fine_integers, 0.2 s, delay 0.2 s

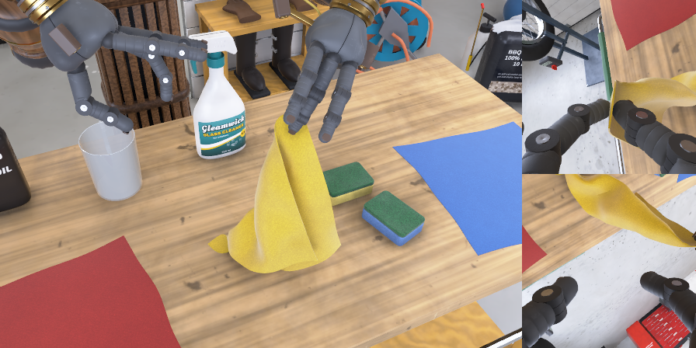R 739 -136 324, 40 46 -79, 10 83 54, 49, tips 0 -34 145, 23 103 129, 0 33 147, -23 103 129. L 824 42 306, 35 -64 -68, -78 20 -59, 0, tips 0 12 146, 23 -78 145, 0 -6 148, -23 -78 145. Camera 1283 -208 706, -66 29 -69, 40 92 0
73899,-13564,32388,3041,26527,7555,4946,0,-3438,14508,2303,10286,12899,0,3278,14683,-2303,10291,12884,82416,4235,30568,15223,-23916,12315,0,0,1214,14619,2303,-7811,14520,0,-553,14778,-2303,-7813,14518

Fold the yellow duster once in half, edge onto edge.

74138,-12792,31326,6200,27155,9265,4954,0,-3451,14521,2303,10209,12899,0,3206,14689,-2303,10219,12919,81409,5794,32007,14326,-26385,10924,53,0,-403,13898,2303,-7842,14496,0,1749,13578,-2303,-7844,14495
